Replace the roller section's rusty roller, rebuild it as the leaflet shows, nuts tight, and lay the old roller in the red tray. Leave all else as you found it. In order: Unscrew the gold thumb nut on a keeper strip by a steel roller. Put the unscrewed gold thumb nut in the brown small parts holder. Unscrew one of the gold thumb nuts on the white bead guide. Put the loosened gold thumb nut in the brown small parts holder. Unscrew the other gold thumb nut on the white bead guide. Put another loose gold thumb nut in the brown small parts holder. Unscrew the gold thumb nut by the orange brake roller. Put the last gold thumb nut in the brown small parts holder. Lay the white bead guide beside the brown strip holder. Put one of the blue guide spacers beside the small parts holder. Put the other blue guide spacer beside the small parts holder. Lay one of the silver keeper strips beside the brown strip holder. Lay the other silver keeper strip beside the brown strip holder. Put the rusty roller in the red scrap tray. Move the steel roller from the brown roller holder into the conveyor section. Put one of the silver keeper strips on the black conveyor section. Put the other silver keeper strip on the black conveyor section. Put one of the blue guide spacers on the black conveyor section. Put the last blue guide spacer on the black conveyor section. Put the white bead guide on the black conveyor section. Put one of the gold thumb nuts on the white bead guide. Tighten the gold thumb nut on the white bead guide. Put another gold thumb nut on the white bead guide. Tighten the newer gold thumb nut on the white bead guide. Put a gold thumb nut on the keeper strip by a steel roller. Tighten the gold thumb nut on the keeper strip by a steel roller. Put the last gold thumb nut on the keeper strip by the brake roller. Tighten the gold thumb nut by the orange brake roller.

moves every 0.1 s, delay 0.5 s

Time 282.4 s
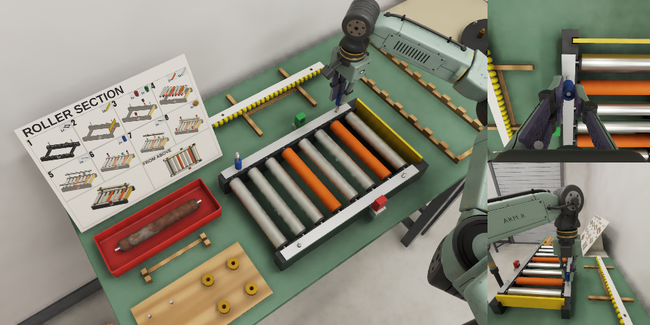C557 R558709439500600500556500417015e634670396

hold
hold
R500501500500500500517
hold
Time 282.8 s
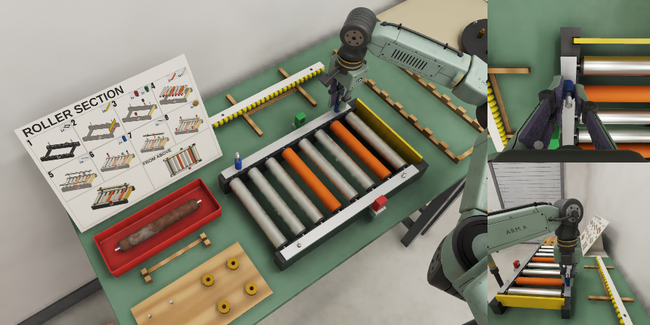C557 R558716439500600500556500417015e636673396

hold
hold
hold
hold
R500494500
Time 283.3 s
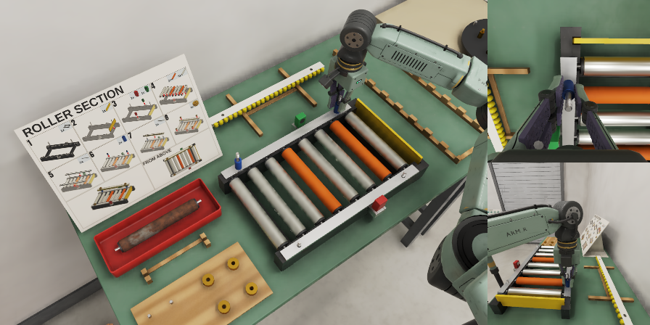C557 R558717439500600500556500417015e636673396

R500485500
R500474500
R500466500e493481497
R494467504
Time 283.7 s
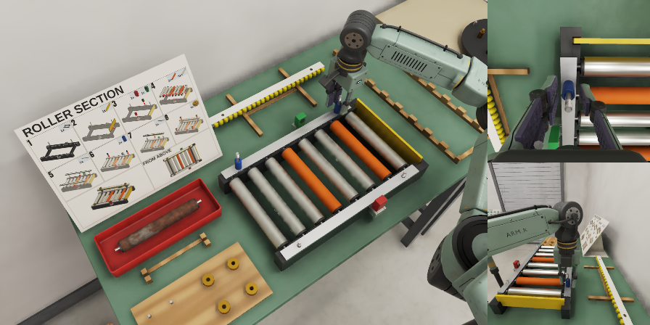C557 R558717439500600500556500417032e636673396

R483475510
R473488516500500500514
R468497520
R466503521e460499510
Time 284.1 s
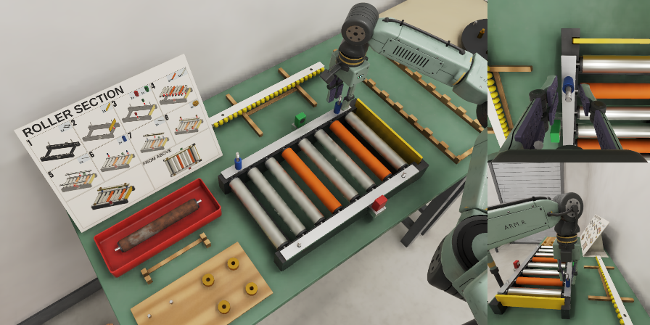C557 R558710439500600500556500417032e635671396

R466507520
R467511520
R467516520
R468520519
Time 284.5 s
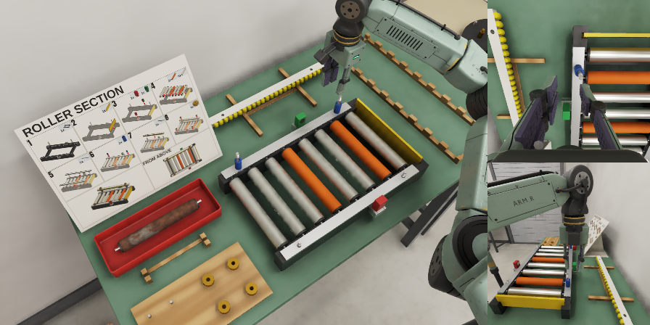C557 R552699443500600500556500417032e625665398

R470523518
R472524518501500500500
R473526518
R474527518
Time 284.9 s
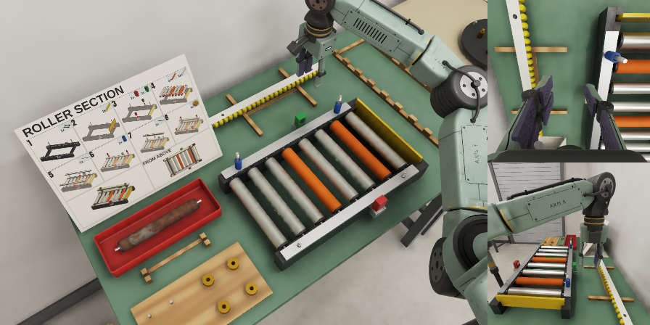C557 R537702452500600500556500417046e607666401

R475529518
R481527513
R490524506
R498515502
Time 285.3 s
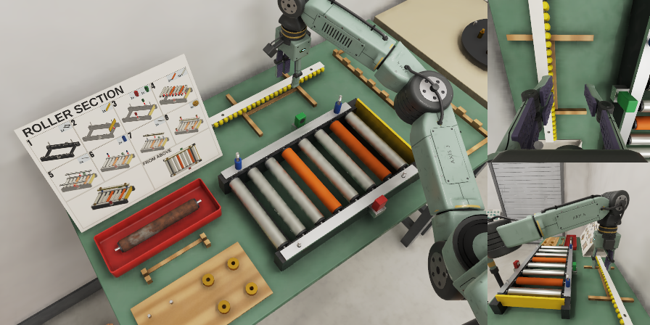C557 R523711460500600499556499417046e589672403

R501507501
hold
R499500500
hold
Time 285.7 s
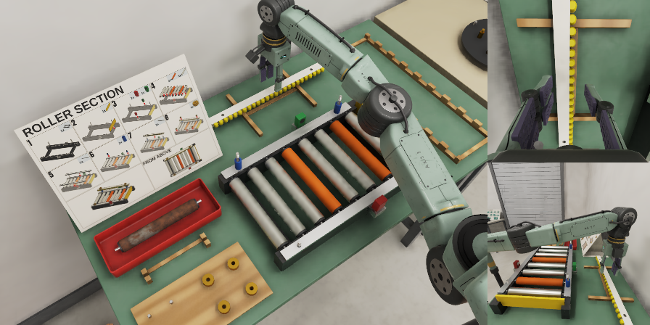C557 R513723467500600499556499417046e570678399

R500502500
R500504500
R500507500e501500501
R500510500
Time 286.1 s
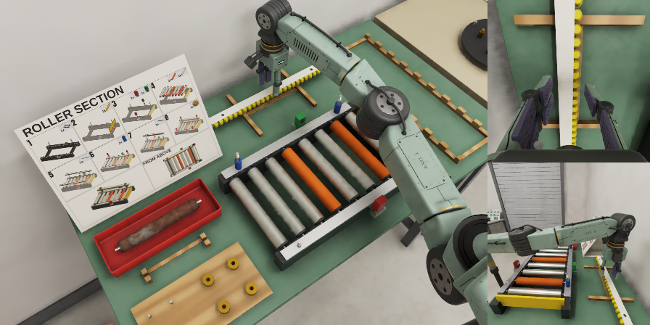C557 R513727467500600500556500417046e571681400

R500512501
R500512501
R500510500
R500507500
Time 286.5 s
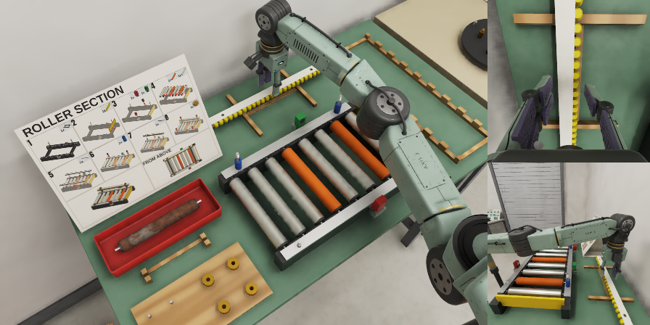C557 R512728467500600500556500417046e572681400

R500505500
hold
hold
hold
